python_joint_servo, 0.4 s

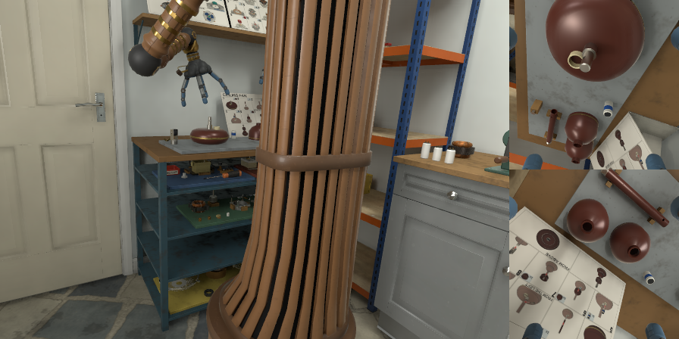R joints 56 77 -87 99 78 -94 -48, 699 -335 1188, 0 0 -100, 0 100 0, 195, tips 0 -110 179, 109 0 179, 0 109 179, -109 0 179. L joints 54 41 -77 112 59 -102 -64, 601 133 1088, -1 -32 -95, 34 89 -31, 195, tips 0 110 179, 110 0 179, 0 -110 179, -110 0 179. Torso joints 570. Base. Camera -903 634 1123, 86 -45 -24, -46 -89 6
right.servo_j([0.976, 1.350, -1.526, 1.720, 1.357, -1.645, -0.840])
right.gripper.move(0.195)
right.move_thumb(0.000, -0.110, 0.179)
right.move_index(0.109, 0.000, 0.179)
right.move_middle(0.000, 0.109, 0.179)
right.move_ring(-0.109, 0.000, 0.179)
left.servo_j([0.942, 0.708, -1.346, 1.949, 1.026, -1.778, -1.124])
left.gripper.move(0.195)
left.move_thumb(0.000, 0.110, 0.179)
left.move_index(0.110, 0.000, 0.179)
left.move_middle(0.000, -0.110, 0.179)
left.move_ring(-0.110, 0.000, 0.179)
torso.move(0.570)
base.move(0.000, 0.000, 0.000)

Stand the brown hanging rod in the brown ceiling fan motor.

right.servo_j([0.977, 1.350, -1.525, 1.721, 1.358, -1.646, -0.839])
left.servo_j([0.860, 0.849, -1.496, 1.951, 1.009, -1.754, -1.133])
